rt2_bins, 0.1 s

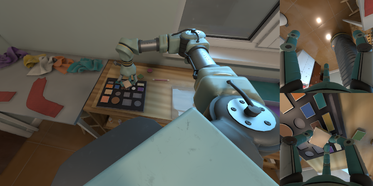R 508 -243 73, 1 0 -100, -7 -100 0, 37, tips 0 -48 147, 13 9 145, -13 9 146. L 425 511 342, -1 0 -100, 70 -71 0, 142, tips 0 82 147, 71 -41 147, -71 -41 147. Base. Head -34 54. Camera 86 -39 599, 48 -33 -81, -56 -83 0

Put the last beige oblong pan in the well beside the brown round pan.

0 118 137 126 128 128 154 216 128 128 128 128 128 128 128 128 128 128 128 128 128 128 128 0 128 128 128 128 128 128 128 128 128 128 128 128 128 128
